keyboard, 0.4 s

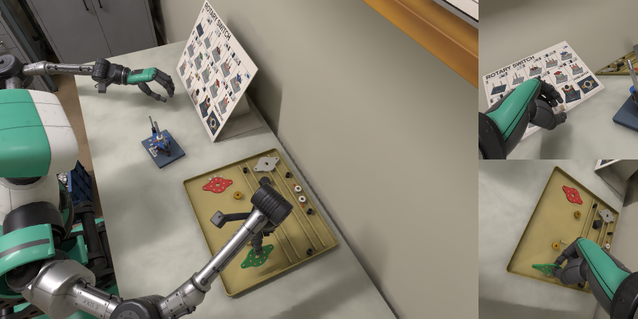R 60 723 243, 11 87 -49, -18 50 85, 0, tips 15 39 124, 17 53 126, 7 45 63, -10 43 56, -21 41 51. L -235 728 778, 64 75 -16, -77 63 -14, 20, tips 15 -30 124, 21 -64 125, 4 -65 125, -12 -65 122, -27 -67 109. Base. Camera 806, 2 82 58, 100 -2 0

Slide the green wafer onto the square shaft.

R> d5 r4 w15 i1 e8 thumb 1 0 1
